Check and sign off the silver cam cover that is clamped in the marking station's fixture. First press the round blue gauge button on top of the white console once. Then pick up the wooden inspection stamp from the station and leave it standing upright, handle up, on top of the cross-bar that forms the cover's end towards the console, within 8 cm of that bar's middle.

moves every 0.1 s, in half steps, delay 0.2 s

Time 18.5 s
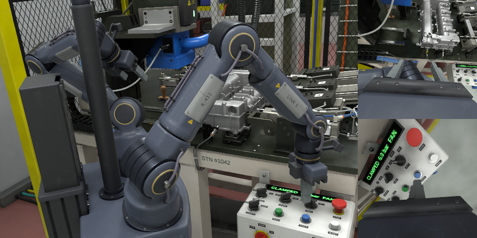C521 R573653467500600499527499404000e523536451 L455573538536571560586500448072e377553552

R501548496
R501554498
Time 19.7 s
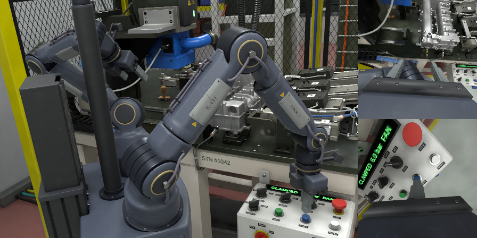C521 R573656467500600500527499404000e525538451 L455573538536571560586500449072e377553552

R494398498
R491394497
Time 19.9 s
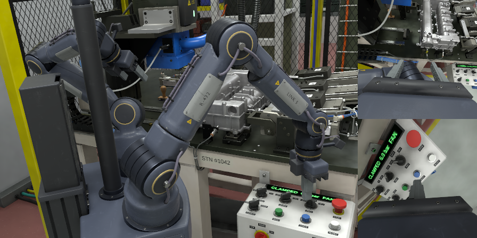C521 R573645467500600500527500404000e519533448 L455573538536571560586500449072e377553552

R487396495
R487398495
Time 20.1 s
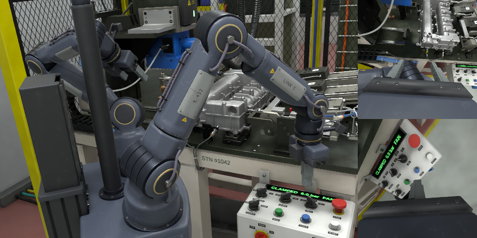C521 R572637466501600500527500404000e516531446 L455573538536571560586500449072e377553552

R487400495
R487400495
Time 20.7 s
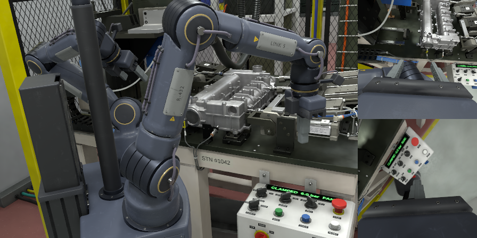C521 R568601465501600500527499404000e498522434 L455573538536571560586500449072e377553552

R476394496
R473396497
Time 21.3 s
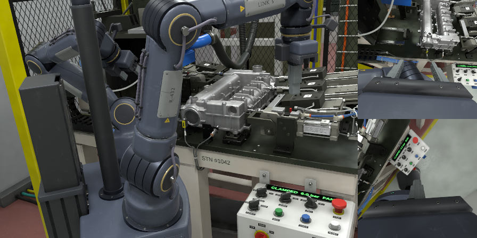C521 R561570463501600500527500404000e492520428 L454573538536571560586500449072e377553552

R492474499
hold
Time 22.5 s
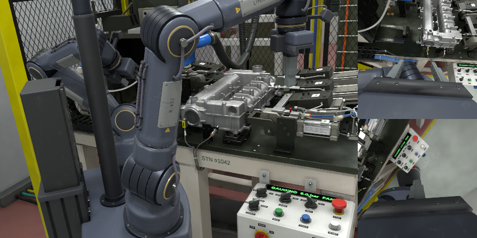C521 R558568462500600499527499404000e490526429 L454580538536571560586500448072e377558552

R500550500e501542498 L500552500e497544501
R500542500e500540500 L500542500e500542500
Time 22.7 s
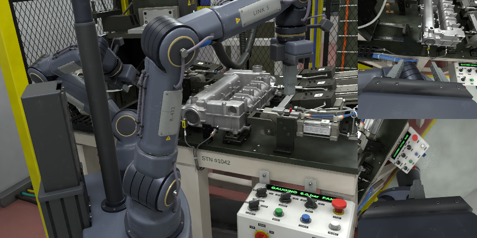C521 R558575462500600499527499404000e490533428 L455587538536571560586500448072e377566552

R500540500e500542500 L498540499e500542500
R500540500e500540500 L498538499e500540500
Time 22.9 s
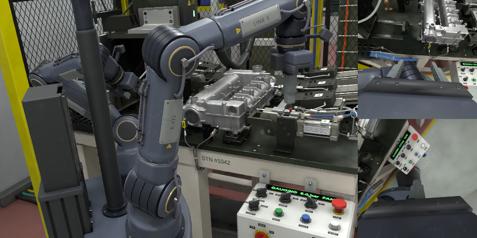C521 R558580462500600499527499404000e490537428 L455592538536571560586500448072e377571552

R498538499e500540500 L500538500e500540500
R498538499e500540500 L500540500e500540500
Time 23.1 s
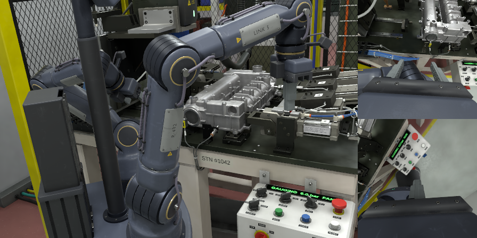C521 R558583462500600499527499404000e490539428 L454595538536571560586500448072e377573552

R500540500e500542500 L500540500e500540500
R500542500e500542500 L500542500e500542500
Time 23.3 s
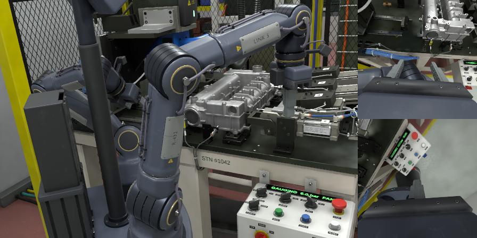C521 R558589462500600499527499404000e490546428 L455600538536571560586500449072e377579552

R500540500e500542500 L500542500e500542500
R500538500e500540500 L498538499e500540500
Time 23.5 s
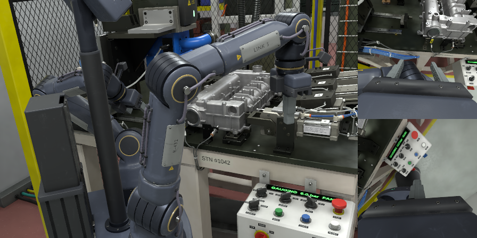C521 R558592462500600500527499404000e490548428 L455604538536571560586500448072e377582552

R500542500e500540500 L498540499e500540500
R498540499e500540500 L500540500e500540500
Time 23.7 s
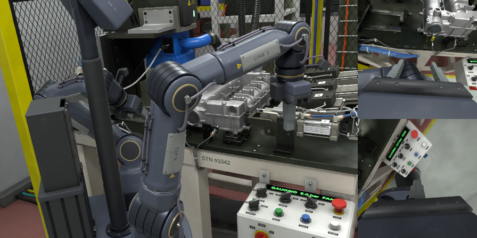C521 R558598462500600499527499404000e490555428 L455609538536571560586500449072e377588552

R498538499e500542500 L500540500e502540501
R500540500e500542500 L500540500e500540500
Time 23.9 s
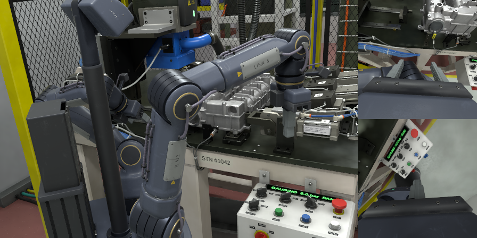C521 R558601462500600499527499404000e490557428 L454613538536571560586500449072e377590552

R500540500e502542501 L500540500e500542500
R500538500e500540500 L500538500e500540500
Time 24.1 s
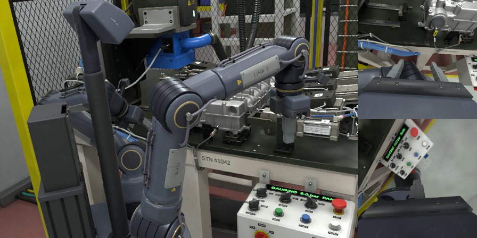C521 R558605462500600500527499404000e490562428 L455617538536571560586500449072e377595552

R500542500e500540500 L498542499e500540500
R500538500e500540500 L498538499e500540500
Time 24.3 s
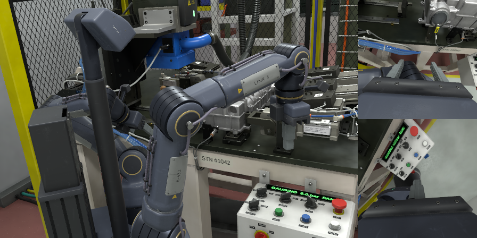C521 R558610462500600499527499404000e490566428 L455621538536571560586500448072e377599552

R500538500e500540500 L500538500e500540500
R498540499e500540500 L500540500e500540500
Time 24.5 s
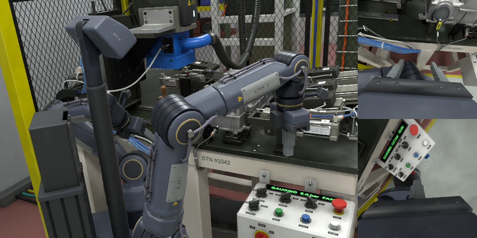C521 R558615462500600499527499404000e490571428 L454626538536571560586500449072e377604552

R498540499e500540500 L500540500e500540500
R500538500e500540500 L500538500e500540500
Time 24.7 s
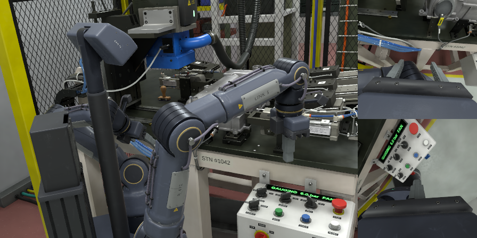C521 R558619462500600499527499404000e490575428 L455630538536571560586500448072e377608552

R500540500e500540500 L500540500e500540500
R500538500e500540500 L500538500e500540500
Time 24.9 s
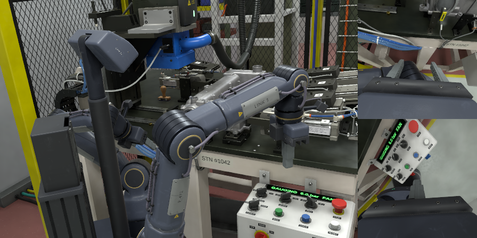C521 R558624462500600499527499404000e490582428 L455636538536571560586500448072e377615552

R500538500e499542502 L500538500e500540500
R500532500e501542503 L500532500e502538501
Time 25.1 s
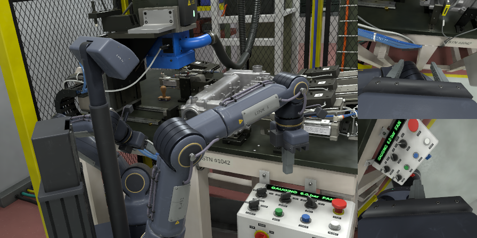C521 R558628462500600499527499404000e490584428 L455639538536571560586500449072e377617552

R500524500e501536503 L498526499e502534501
R500516500e501524503 L498518499e500522500
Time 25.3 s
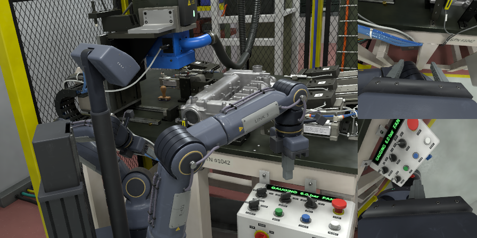C521 R558632462500600499527499404000e490591429 L455644538536571560586500448072e377624552

R498510499e500510500 L500508500e500510500
hold
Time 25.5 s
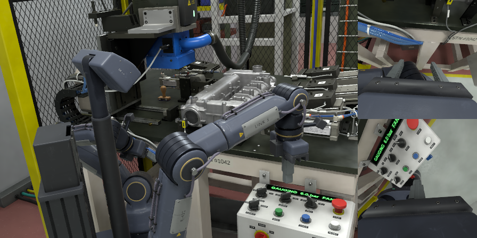C521 R558634462500600499527499404000e490594429 L454646538536571560586500449072e377626552

hold
L501500503
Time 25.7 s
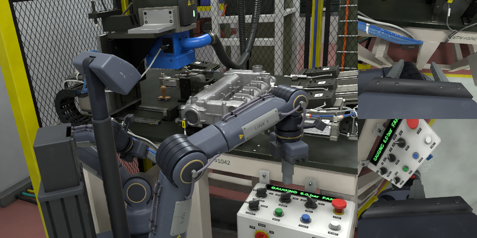C521 R558635462500600499527499404000e490594429 L455646538536571560586500449072e377626552

L503490520506498496500
R500500500 L506478543511496493500e487518495
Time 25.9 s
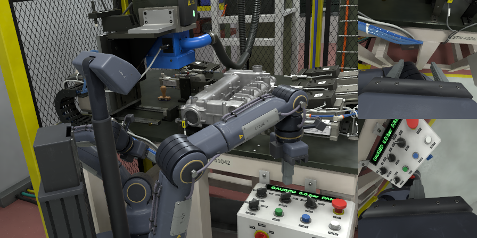C521 R558635462500600499527499404000e490594429 L455646538536571560586500449072e377626552

L506466566519492490500e471534468
L506456585524488487500e464544447
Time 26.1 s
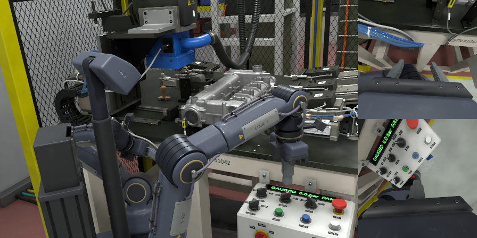C521 R558635462500600499527499404000e490594429 L455645541537569563586500449072e377627553

L505452598526484488500e473534452
L506450606527480489500e488516474
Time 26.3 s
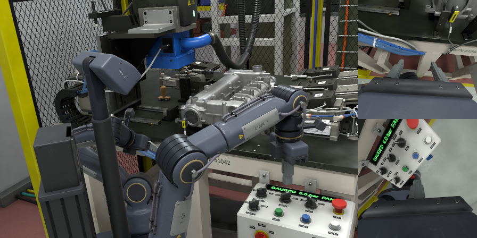C521 R558635462500600499527499404000e490594429 L456639552537561570589500453072e372633547

L506452608527480489500e498502495
L505456610527478490500
